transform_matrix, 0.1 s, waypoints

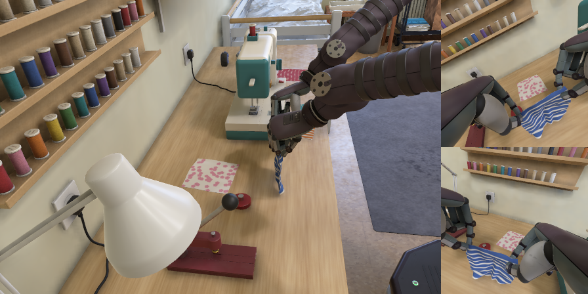R 707 -34 148, 12 47 -88, 99 0 13, 0, tips 14 35 140, 15 45 142, 7 38 65, -9 37 58, -23 36 52. L 704 81 157, 13 -21 -97, -99 0 -13, 0, tips 14 -36 140, 15 -46 142, 7 -37 65, -9 -36 58, -23 -35 52. Camera 677 841 674, 20 -81 -55, -98 -19 -8
right matrix: -0.065 0.991 0.117 0.707 0.883 0.003 0.470 -0.034 0.465 0.134 -0.875 0.148; gripper: 0.000; thumb: 0.014 0.035 0.140; index: 0.015 0.045 0.142; middle: 0.007 0.038 0.065; ring: -0.009 0.037 0.058; little: -0.023 0.036 0.052
left matrix: -0.028 -0.991 0.131 0.704 -0.977 -0.001 -0.212 0.081 0.210 -0.134 -0.969 0.157; gripper: 0.000; thumb: 0.014 -0.036 0.140; index: 0.015 -0.046 0.142; middle: 0.007 -0.037 0.065; ring: -0.009 -0.036 0.058; little: -0.023 -0.035 0.052

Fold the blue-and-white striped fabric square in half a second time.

right matrix: -0.066 0.990 0.122 0.702 0.883 0.001 0.470 -0.034 0.465 0.138 -0.874 0.142; thumb: 0.016 0.046 0.137; index: 0.017 0.033 0.137; middle: 0.007 0.037 0.066
left matrix: -0.028 -0.990 0.137 0.699 -0.977 -0.002 -0.213 0.081 0.211 -0.140 -0.967 0.151; thumb: 0.016 -0.047 0.137; index: 0.017 -0.034 0.136; middle: 0.007 -0.037 0.066
